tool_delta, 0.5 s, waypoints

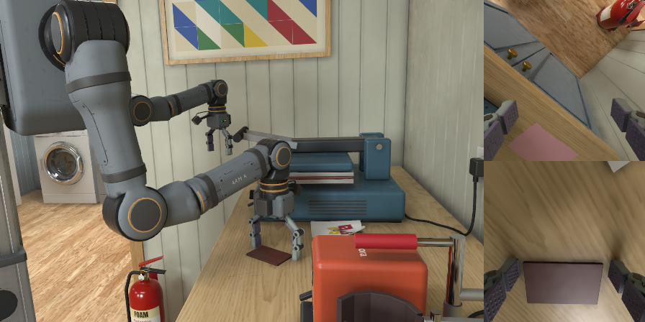R 59 398 855, 0 100 0, 74 0 -67, 102. L -93 270 1425, 0 100 0, -60 0 80, 106. Camera 400, -1 21 98, 100 5 0

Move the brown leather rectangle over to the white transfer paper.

R500499499500500500478 L500500500500500500500
